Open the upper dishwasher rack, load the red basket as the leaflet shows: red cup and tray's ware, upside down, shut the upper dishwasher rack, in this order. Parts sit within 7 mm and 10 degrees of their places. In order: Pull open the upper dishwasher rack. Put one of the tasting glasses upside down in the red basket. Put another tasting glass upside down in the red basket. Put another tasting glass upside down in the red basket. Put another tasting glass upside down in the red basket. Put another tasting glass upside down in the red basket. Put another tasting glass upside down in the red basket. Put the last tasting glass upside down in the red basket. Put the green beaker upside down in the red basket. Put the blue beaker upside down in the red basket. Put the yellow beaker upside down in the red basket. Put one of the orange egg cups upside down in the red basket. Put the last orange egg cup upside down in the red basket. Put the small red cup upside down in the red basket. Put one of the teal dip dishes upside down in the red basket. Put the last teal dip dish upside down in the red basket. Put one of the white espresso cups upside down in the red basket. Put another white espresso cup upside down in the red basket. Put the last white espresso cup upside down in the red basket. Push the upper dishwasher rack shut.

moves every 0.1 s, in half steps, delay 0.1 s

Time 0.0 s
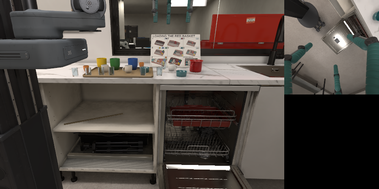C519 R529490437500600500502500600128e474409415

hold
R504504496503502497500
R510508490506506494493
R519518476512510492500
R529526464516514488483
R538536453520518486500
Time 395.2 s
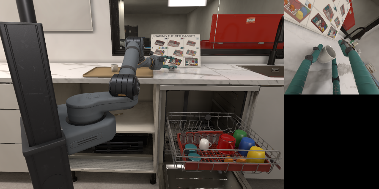C519 R555553570579514560511401508062e490514474

R500500500500498500460
R500500500500500500460
R501500499500500500460
R499498501
hold
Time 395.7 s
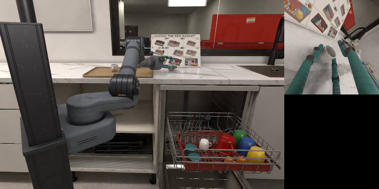C519 R555553570579514560511401508061e490514474

hold
R500500500
hold
hold
hold
R499498499
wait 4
R499490499
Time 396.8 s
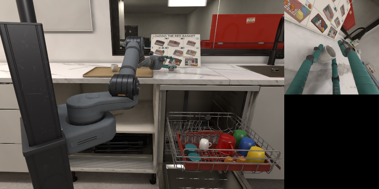C519 R554552570579514560511401509061e490514474

R497480497
R492464494
R489454491e493478481
R489456488
R492468488
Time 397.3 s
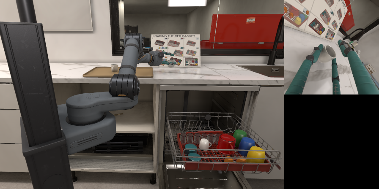C519 R553544569579514560511401509061e489510471

R496484496
hold
hold
hold
hold
hold
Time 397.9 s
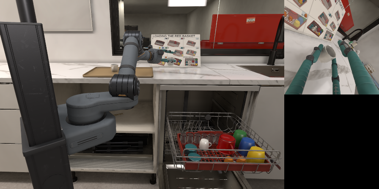C519 R552541568579514560511401508061e488507469

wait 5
R499500499507502507500
R499498496517506517500
R497498491529510533500
R496498490541514549500
R495496486552520558500
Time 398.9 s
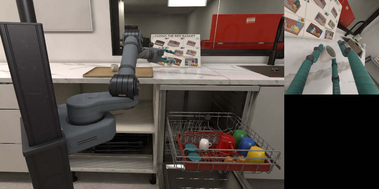C519 R551541567579519558530405491061e488506468

R493498484559526565500
R492500483562530568500
R492500483559534568500
R492500483558538567500e502498496
R489500483559542565500e502500496
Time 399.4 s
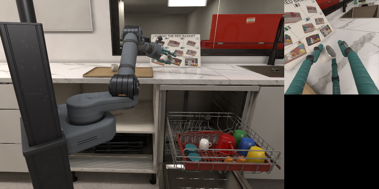C519 R550540562576538552564458436061e488502466

R486502480559544562500
R488500478558548561500
R488502478555552558500
R488504478552554558500
R485506478552556555500
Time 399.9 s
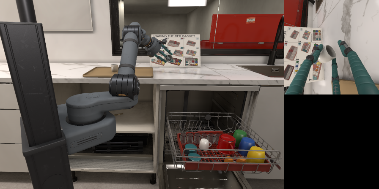C519 R546541557571555544529534410061e488501465

R485506476551560554500
R484506474550564552500
R484508474548566551500
R484510474547570549500e505508511
R484510471544572546500e507512513
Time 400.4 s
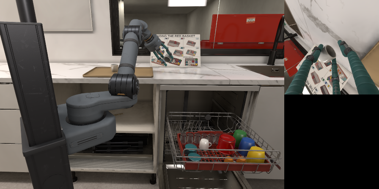C519 R542543550562571534454568443061e489501467

R482512473541574544500
R484514471540576542500
R484516471539578541500
R484518468534582539500
R484520468532584536500
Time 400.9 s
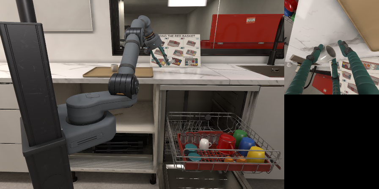C519 R538546542550584523414547519061e491504469

R484524471530584532500e511516512
R487526471526580528500e512520510
R491528473521572525500
R493530479515556519500
R496532487510538513500
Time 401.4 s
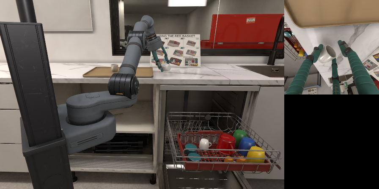C519 R534553534538592512445513582061e494507472

R496528493506520506500
R497522497
R500512500500502500500
R500508500499500501515
R500504500500500500512
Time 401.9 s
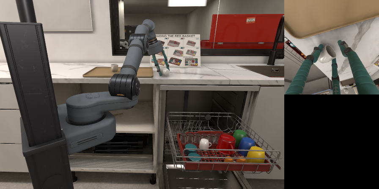C519 R534559533536593510456507589061e496511471

hold
hold
hold
hold
hold
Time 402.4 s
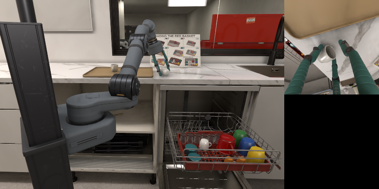C519 R534559533536593510456507590070e496511471

hold
hold
hold
R497496500
R496490498501498501500
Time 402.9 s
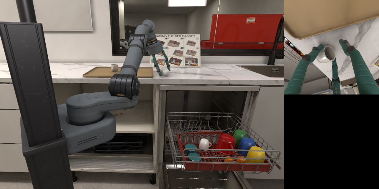C519 R534560533536593510456507589072e496511471

R494480497507498504500
R496474493515496510500
R497472489526494519500
R500472486539490526500e543510409
R503474483550488535500
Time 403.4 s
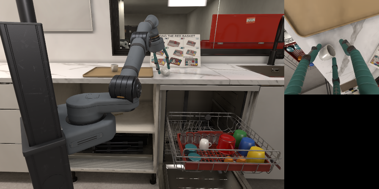C519 R532554531526593525453490587073e498508463

R505478482556486541504
R508482482557484542500
R508484482557482545507
R513486479555482547500e555544401
R522488474554482545506
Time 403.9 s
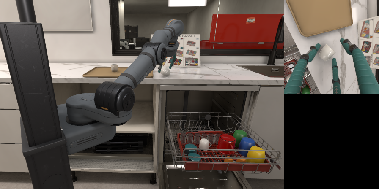C519 R534549526487573567457434562080e513520435

R528488465554482545500
R532490458551482545500e564572445
R537490454546484539500e558558456
R537490454537486533500e557556473
R529494464526490525500
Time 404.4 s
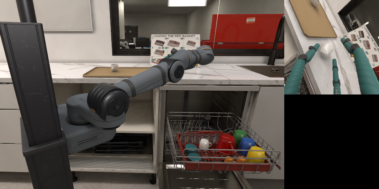C519 R542546516455526585483404521086e528534417

R519496476517494515500
R509496489508496506500
hold
hold
hold
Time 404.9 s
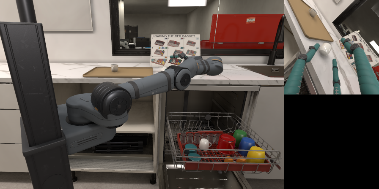C519 R545546512449513585492401510086e535542415

R497504503
R494510511499502501494
R490518521498504504500
R487524529497504506490
R485530534497504506500
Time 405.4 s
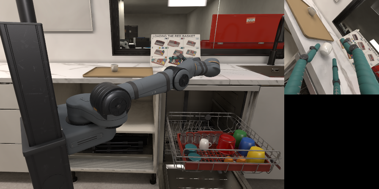C519 R544548515450513586494401511079e533542416

R484532535
R485528531499502501500
R489520524499502501500
R494512514
R496506507500500500460
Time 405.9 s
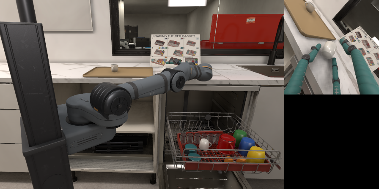C519 R540555523451513586497401513076e531545420

R497502503500500500460
R499500501500500500460
R500500500500500500460
R500500500500500500460
R500500500500500500460
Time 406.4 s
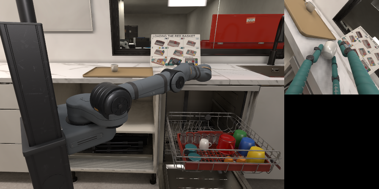C519 R539556523451513586497401513060e530546421

R500500500500500500460
hold
hold
R501492499
R503480497
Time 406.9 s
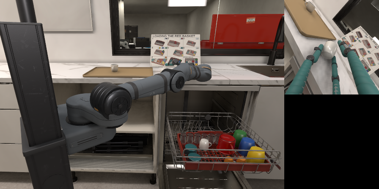C519 R539556523451513586497401513060e530546421

R507464493
R509452489
R510456488
R509468489
R504484496
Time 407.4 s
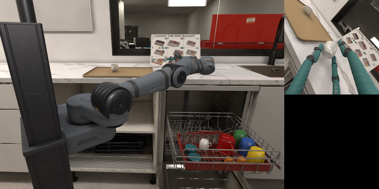C519 R542546521451513586496401513060e532540420

hold
hold
hold
hold
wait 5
R503496486499500499500
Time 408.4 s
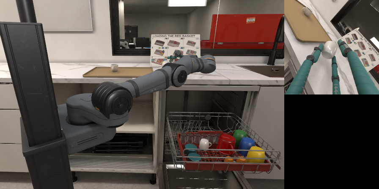C519 R542545521451513586497401513060e532540420

R506492469496502498500
R513490441492502494500
R519490418485500490500e503474453
R529502400476498484500e507470449
R537516391469498479500
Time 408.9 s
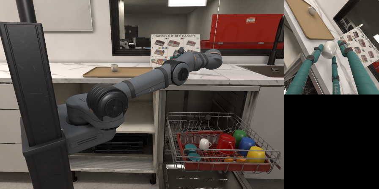C519 R546543506454523586491403521060e531536412

R544538392461498476500
R549558398454498472500
R552580412448496469500
R551594424447496468500
R551606435446496466500
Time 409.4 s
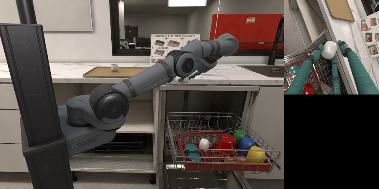C519 R559558480464564568468423555060e534526403

R551612443446498466500
R551616449446498469500e496514540
R548616455447496470500e492528544
R548618457450496470500e490534545
R545620460453496470500e493546548
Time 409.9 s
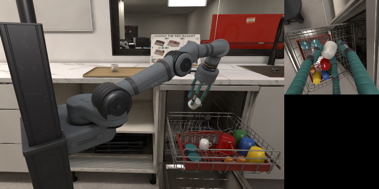C519 R572588465487595528450469581060e533527411

R545618463453498470500e490554551
R542618463454498472500
R538618464457496475500
R536614466460496478500
R530600471467498479500
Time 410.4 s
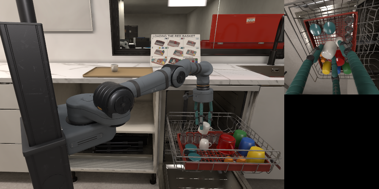C519 R583620455510599487446516582060e532541424

R526582475472498482500
R519556482480498488500
R510534490489498494500
R504516496496498496500
Re499514499
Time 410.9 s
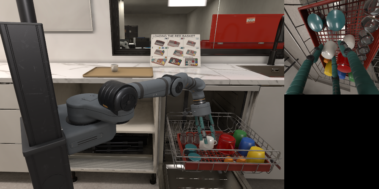C519 R588637450520593469448537577059e532555432

hold
hold
hold
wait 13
R500506500
R501516499
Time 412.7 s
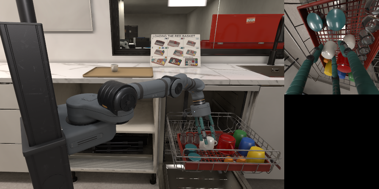C519 R588637450521593469448537577060e531556432

R501528499501498499500
R501538499504498499500e497530491
R501542499
R501544499
R500536500
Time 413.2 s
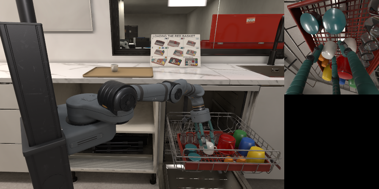C519 R588646449521593471447536577060e531562431

R499526501
R500514500
R500510500
hold
R500500500
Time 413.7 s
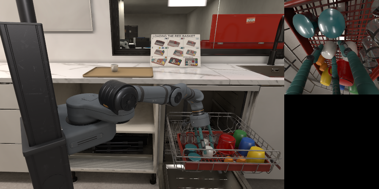C519 R588652449522593471447536577060e531566431

hold
hold
R500500500500500500515
R500500500500500500509
hold
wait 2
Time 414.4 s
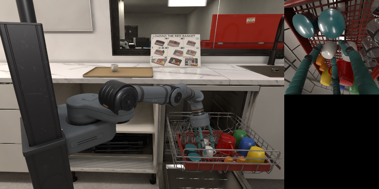C519 R588652449522593471447536577069e531566431

hold
R500494500
R500488500
R499478499
R496466501
R490452504e490476496
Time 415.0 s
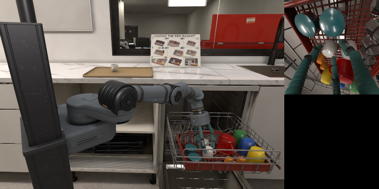C519 R588649449522593471447536577069e531564431

R480440505
R464426512
R450418520499498501500
R436412528499496501500
R426410532499496501500
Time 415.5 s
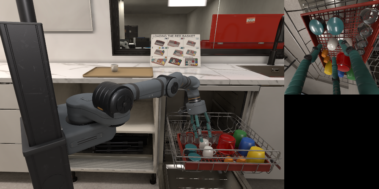C519 R581632452523593472447536576069e525553430

R420408538499496501500
R415410542499494501500e449438518
R414414546497492503500e449440518
R414416546497490503504e451440521
R411420549497488503500e449442518
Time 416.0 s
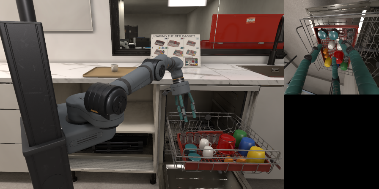C519 R559607462525593473442536573069e510535432

R410418550497486503500e450442520
R410420550497484503500e453446523
R411420551497480503500e455448526
R410424553497478503500
R408426554499476501505
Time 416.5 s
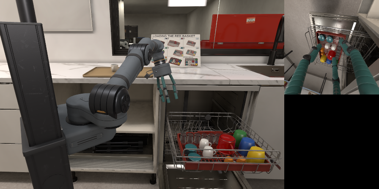C519 R535585475527593476431536563073e496520437

R409426556499474501500
R409428556496472501500
R409430556494468500500
R408430557496464498500
R408432557496460498500
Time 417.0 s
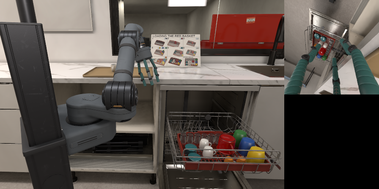C519 R510565490532593482417537542078e484506445

R408434560493458498505e452470548
R408436563492452494500e443472554
R406436564490446493500
R408438563489440491500
R409442564486434488508
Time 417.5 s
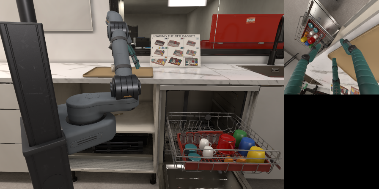C519 R485546506541591493409541501078e470497457

R411446566482426484500
R411450566478420480504
R416458563475416474500
R426464559474414470500e422500522
R438470554471416467500
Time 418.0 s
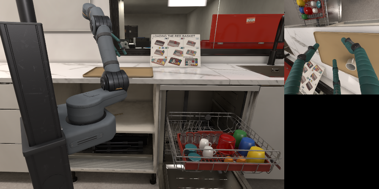C519 R460532523553584510439546436089e448490467

R446478551468420464500
R452486545466422458500
R458490540464424457500
R467496535462428454500
R474502530462432451500
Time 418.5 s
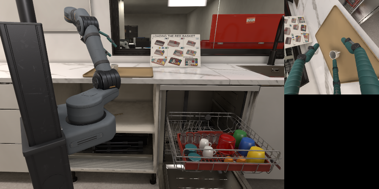C519 R445526536565569531517526405089e434491469

R478506529460434447500
R482508525459438445500e493506487
R487512521458442441500e495508489
R491518520458446438500
R494520517455452435500
